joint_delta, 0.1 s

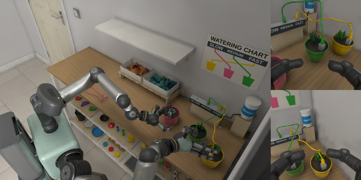R joints 134 83 -100 121 -58 -30 -146, 619 -437 293, 97 -13 -23, -13 -99 0, 36, tips 0 -28 129, 23 103 129, 0 26 131, -23 102 129. L joints 108 5 -94 96 -43 -43 -133, 634 -226 170, 79 -52 -32, -55 -84 -1, 43, tips 0 31 129, 23 -102 129, 0 -30 131, -23 -102 129. Torso joints 511. Base. Camera 86 -764 1107, 38 63 -68, 85 -53 -3

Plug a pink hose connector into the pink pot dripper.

R500500500500500500500501t500499500i500500500m500500500r500500500 L520548549541386592549503t500501500i500500500m500499500r500500500 B500500500
